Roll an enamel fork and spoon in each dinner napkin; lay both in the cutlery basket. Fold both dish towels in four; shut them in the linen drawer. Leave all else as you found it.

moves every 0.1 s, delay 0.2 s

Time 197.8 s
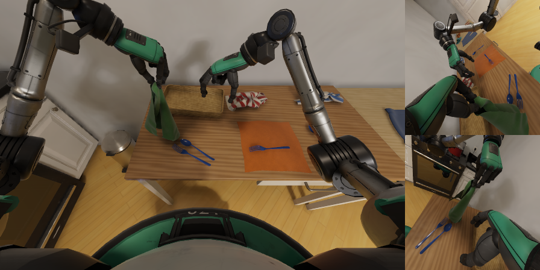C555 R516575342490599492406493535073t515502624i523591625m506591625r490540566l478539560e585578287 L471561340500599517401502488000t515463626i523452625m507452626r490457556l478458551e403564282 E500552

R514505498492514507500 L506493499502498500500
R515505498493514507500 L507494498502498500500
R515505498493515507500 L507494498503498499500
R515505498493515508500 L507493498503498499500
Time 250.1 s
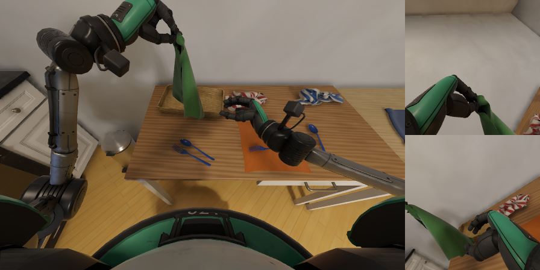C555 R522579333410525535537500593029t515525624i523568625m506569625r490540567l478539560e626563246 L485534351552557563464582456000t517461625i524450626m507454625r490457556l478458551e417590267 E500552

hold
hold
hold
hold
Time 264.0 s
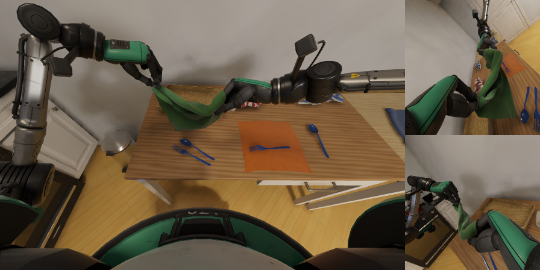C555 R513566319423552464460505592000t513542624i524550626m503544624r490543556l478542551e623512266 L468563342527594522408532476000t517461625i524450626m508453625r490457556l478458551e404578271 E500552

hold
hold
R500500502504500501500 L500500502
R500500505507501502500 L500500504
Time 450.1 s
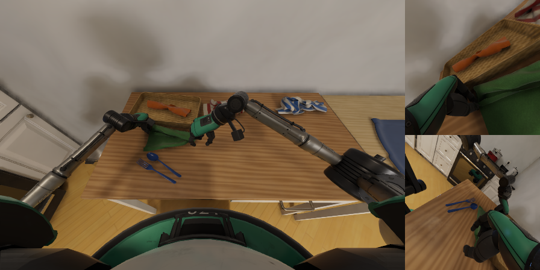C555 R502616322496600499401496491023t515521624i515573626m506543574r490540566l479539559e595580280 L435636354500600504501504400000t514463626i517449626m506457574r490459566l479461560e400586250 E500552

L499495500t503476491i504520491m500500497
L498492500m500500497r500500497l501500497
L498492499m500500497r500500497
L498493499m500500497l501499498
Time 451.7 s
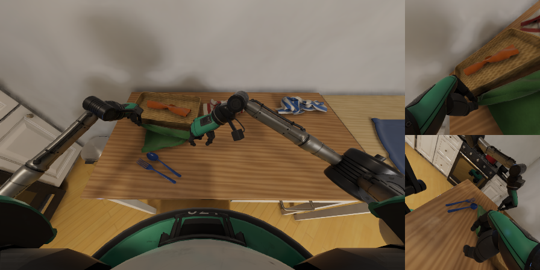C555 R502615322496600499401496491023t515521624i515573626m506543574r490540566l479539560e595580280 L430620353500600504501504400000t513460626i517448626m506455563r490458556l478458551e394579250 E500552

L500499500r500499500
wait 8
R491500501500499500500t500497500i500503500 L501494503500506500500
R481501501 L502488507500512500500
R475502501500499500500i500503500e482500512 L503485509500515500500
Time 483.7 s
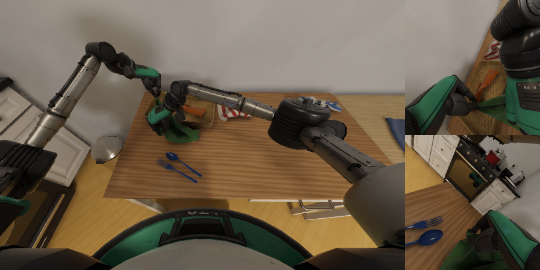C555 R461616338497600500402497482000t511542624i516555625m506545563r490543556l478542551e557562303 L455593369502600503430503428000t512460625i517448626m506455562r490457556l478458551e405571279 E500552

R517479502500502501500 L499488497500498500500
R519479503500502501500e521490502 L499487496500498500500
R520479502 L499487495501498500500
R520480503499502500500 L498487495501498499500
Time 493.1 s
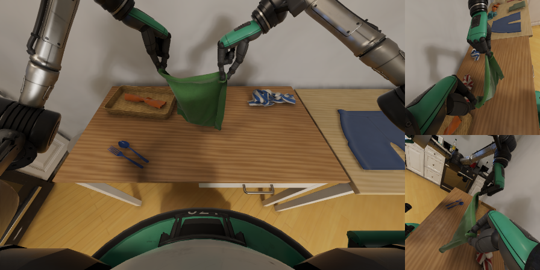C555 R521561350491598484401492509000t511542624i517555625m506545563r490543556l478542551e599540296 L473555350501597475426484435000t507457624i518454624m506455562r490457556l478458551e413555294 E500552

hold
hold
hold
R500500500499500500500
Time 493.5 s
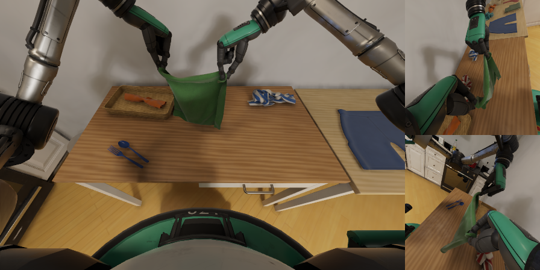C555 R521561350491598484401493508000t511542624i517555625m506545563r490543556l478542551e599540297 L473555350501597474424484437000t507457624i518454624m506455562r490457556l478458551e413553294 E500552

L501500500
hold
hold
hold
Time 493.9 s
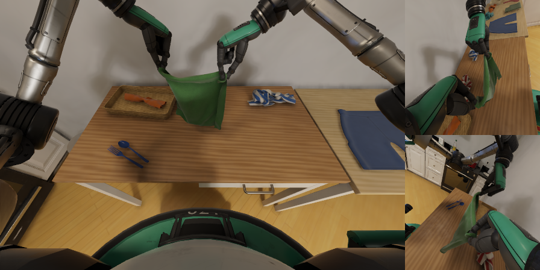C555 R521561350491598483401493508000t511542624i517555625m506545563r490543556l478542551e599540297 L474555350501597474424484437000t507457624i518454624m506455562r490457556l478458551e413554294 E500552

hold
hold
hold
hold
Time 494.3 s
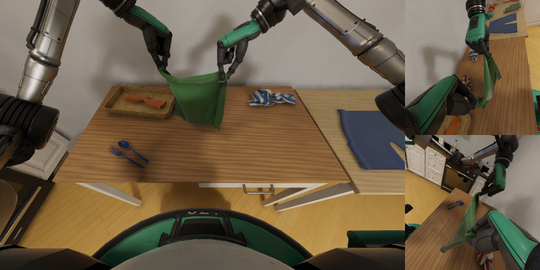C555 R521561350491598483401493508000t511542624i517555625m506545563r490543556l478542551e598540297 L474555350501597474424484437000t507457624i518454624m506455562r490457556l478458551e413554294 E500552

hold
hold
hold
hold
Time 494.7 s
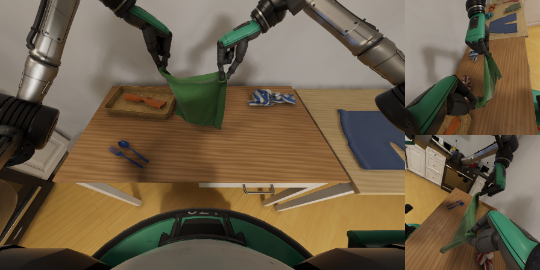C555 R521561350491598483401493508000t511542624i517555625m506545563r490543556l478542551e598540297 L474555350501597474424484437000t507457624i518454624m506455562r490457556l478458551e413554294 E500552

hold
hold
hold
hold
R500500498 L500500499
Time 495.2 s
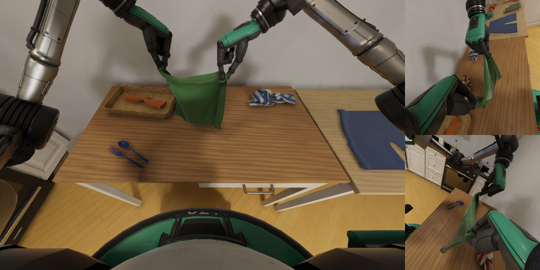C555 R521561350491598483401493508000t511542624i517555625m506545563r490543556l478542551e598540297 L474555350501597474424484437000t507457624i518454624m506455562r490457556l478458551e413554294 E500552

R501502491499501499500 L500502491500501500500
R502504483 L499504482
R502506478498502498500 L499505477500502499500
R502506477498502498500 L500504476500502499500e485504489
R501506478497502498500 L500505477e483499488
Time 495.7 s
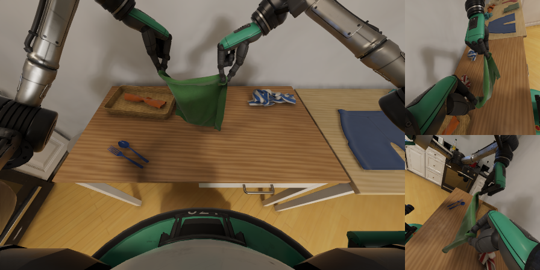C555 R522562347492598482401494509000t511542624i517555625m506545563r490543556l478542551e601540295 L474556346501597474424484437000t507457624i518454624m506455562r490457556l478458551e412555293 E500552

R501505478 L499506478499502500500e484500488
R501505478498501499500 L499506478499502499500
R502506477497502498500 L500506478500502499500
R502506478497502498500 L500505478500502499500
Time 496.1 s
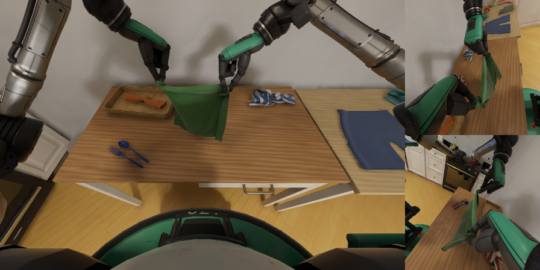C555 R522564338494598480401497512000t511542624i517555625m506545563r490543556l478542551e606542291 L474558337501597475422484439000t507457624i518454624m506455562r490457556l478458551e405556288 E500552

R502506479497502498500e511497490 L500505479
R501506480 L499506479499502500500
R501505480498501499500 L499506480499502500500
R501505481497502499500 L499505481499502499500
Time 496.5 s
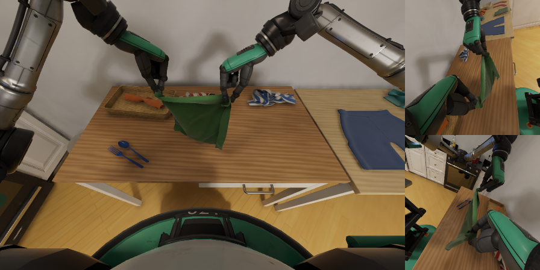C555 R523567329496597476401500515000t511542624i517555625m506545563r490543556l478542551e611542287 L474560328501597475420485441000t507457624i518454624m506455562r490457556l478458551e401559283 E500552

R502505483497502499500 L500505482498502499500
R502506484498502499500 L500505483498502499500
R501506484498502499500 L500506483498502500500
R501506485498502499500 L500505484498502500500
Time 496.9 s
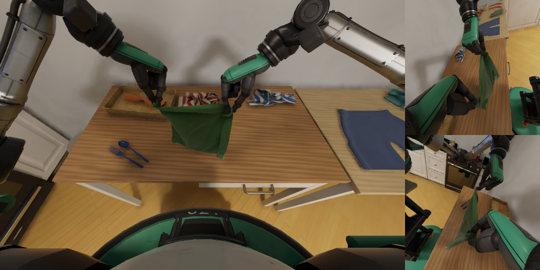C555 R524569321497596473402502517000t511542624i517555625m506545563r490543556l478542551e614542283 L474563320501596473419485444000t507457624i518454624m506455562r490457556l478458551e398561279 E500552

R502506485498502500500 L500504484497502499500
R502506485498502500500 L500504484497502499500
R501505485498502499500 L500505484498502499500
R501505486498502499500 L499505485498502500500
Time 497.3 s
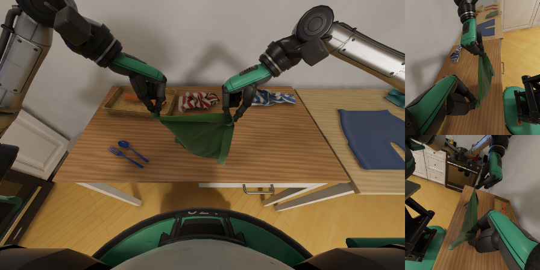C555 R524571314497596471402503520000t511542624i517555625m506545563r490543556l478542551e617542279 L474565313501596470417485446000t507457624i518454624m506455562r490457556l478458551e396562275 E500552

R502506486498502499500 L499505485498503500500
R502506487497502500500 L499505486498503499500
R501506488 L499504487498502499500
R501505490499501499500 L498504488498501500500
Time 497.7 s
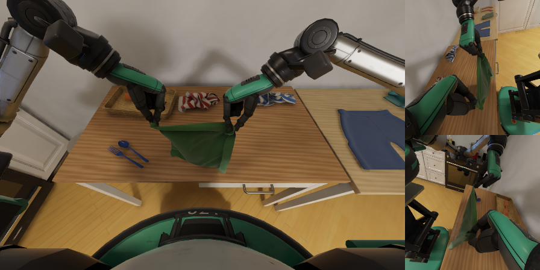C555 R525574308497595469403505523000t511542624i517555625m506545563r490543556l478542551e620543276 L474567307501595468415484449000t506457624i518454624m506455562r490457556l478458551e394563272 E500552

R502505492 L498503490
R502504493 L499503492
R502504494 L500503493
R502504496 L500503494
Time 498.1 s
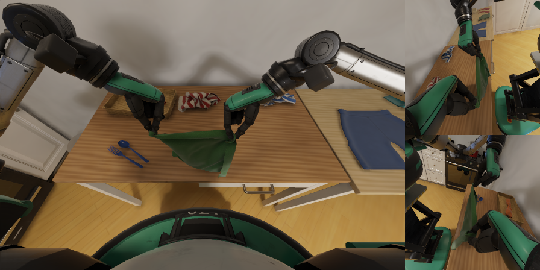C555 R525576304497594467403506524000t511542624i517555626m506545563r490543556l478542551e621543273 L474569302501594466414483451000t506457624i518454624m506455562r490457556l478458551e392563268 E500552

R502504497 L499503494
R502503497 L498503495
R502503497 L498503496
R501504498500500500500 L499503497
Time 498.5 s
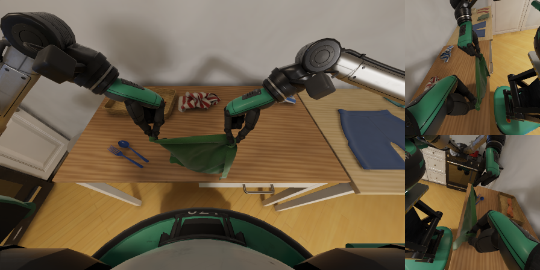C555 R525578302497594467403506524000t511542624i517555626m506545563r490543556l478542551e622543272 L474570299501594466414483451000t506457624i518454624m506455562r490457556l478458551e390563266 E500552

R501504499 L499503498
R502504500 L499502499
R502503500 L499502500
R502503500 L499503500
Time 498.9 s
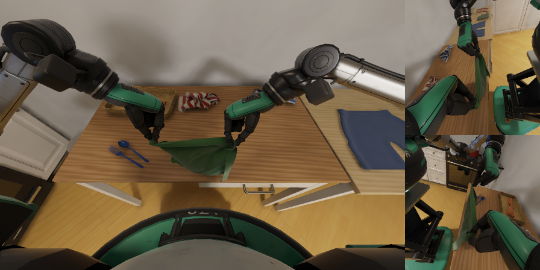C555 R525579300497594467403505524000t511542624i517556626m506545563r490543556l478542551e623544271 L474571297501594466414483451000t506456624i518453624m506455562r490457556l478458551e390563265 E500552

R501503500 L499503500
hold
hold
L498500500
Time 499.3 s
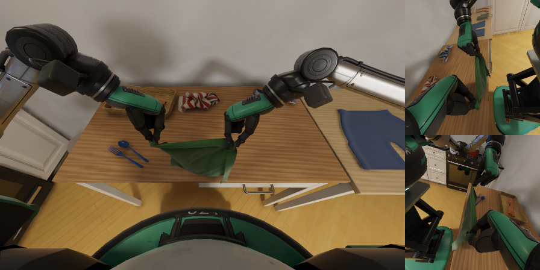C555 R526580300497594467403505524000t511542624i517556626m506545563r490543556l478542551e623544271 L474573297501594466414483451000t506456624i518453624m506455562r490457556l478458551e389563264 E500552

hold
hold
hold
hold
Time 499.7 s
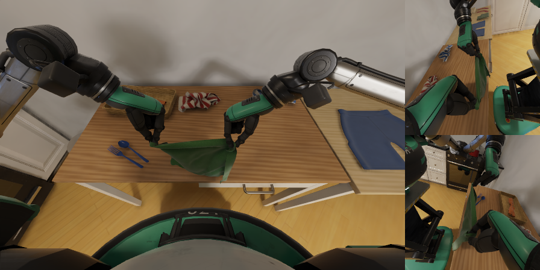C555 R526580300497594467403505524000t511542624i517556626m506545563r490543556l478542551e623544271 L474573297501594466414483451000t506456624i518453624m506455562r490457556l478458551e389563264 E500552

hold
hold
hold
hold
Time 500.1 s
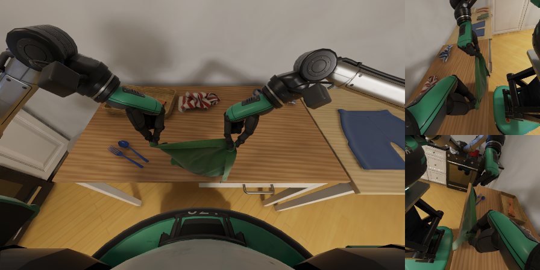C555 R526580300497594467403505524000t511542624i517556626m506545563r490543556l478542551e623544271 L474573297501594466414483451000t506456624i518453624m506455562r490457556l478458551e389563264 E500552

R505504506 L502505507
R508508512 L505510513501500500500
R509510516501500500500 L507513516
R509509517 L507513516502500500500
R509509517502500500500 L507512516
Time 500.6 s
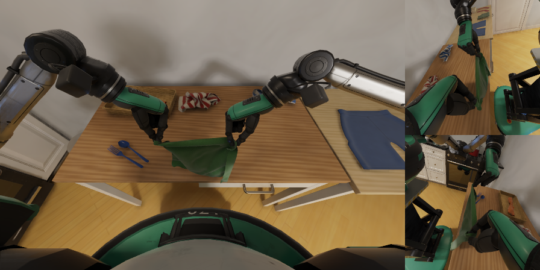C555 R527582303497594467403505524000t511542624i517556626m506545563r490543556l478542551e623544271 L475576300501594466414484451000t506456624i518453624m506455562r490457556l478458551e390565265 E500552

R509510516 L506512515502500500500
R509511516e500498501 L506512516
R509511517502501499500e499499502 L506513518502500500500
R508511519 L506514519
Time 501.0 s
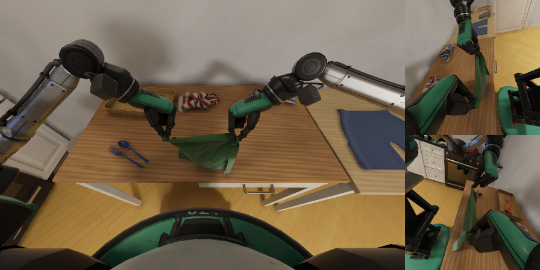C555 R530586309497595468403505524000t511542624i517556626m506545563r490543556l478542551e622546271 L478581307501595468414485451000t506456624i518453624m506455562r490457556l478458551e394568268 E500552

R508513519502500500500 L505516519502500501500
R507515520502500500500 L504515520
R507516520 L504515521502500500500
R506516520502500500500 L505516521502500500500
